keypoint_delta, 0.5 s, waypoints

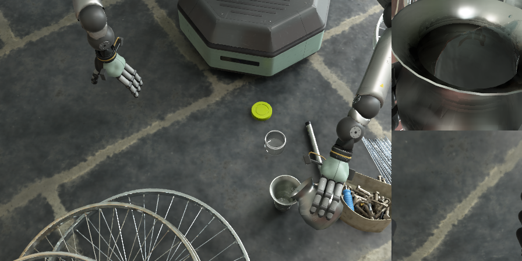R -332 1361 968, 0 100 0, 97 0 -25, 126, tips 0 -75 145, 23 74 147, 0 74 147, -23 74 147. L 278 1416 558, -36 58 -74, 13 81 57, 111, tips 0 69 144, 23 -54 147, 0 -61 147, -23 -57 147. Camera 1587, -5 86 50, 100 6 0

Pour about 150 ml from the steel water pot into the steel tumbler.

R500500500500499500500499500 L498497502505488486503508507t500466502i500515501m500514501r500516501
